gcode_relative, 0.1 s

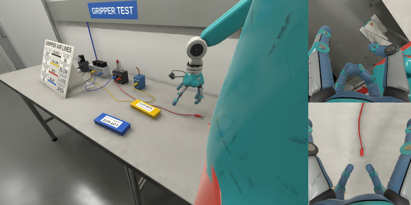R 235 -557 103, -9 -3 -100, -47 -88 6, 109, tips 0 -95 109, 95 0 109, 0 28 123, -28 0 123. L 415 46 599, 0 0 -100, 0 -100 0, 50, tips 0 32 123, 73 0 123, 0 -32 123, 17 0 79. Base. Head -57 35. Camera 123 -74 414, 44 -69 -58, -84 -54 0

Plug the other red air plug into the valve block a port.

T1 G91 G1 X-4.3 Y-3.8 Z-12.4 A0.0 B0.0 C0.0 S109.6
T2 G91 G1 X0.0 Y0.0 Z0.0 A0.0 B0.0 C0.0 S49.4
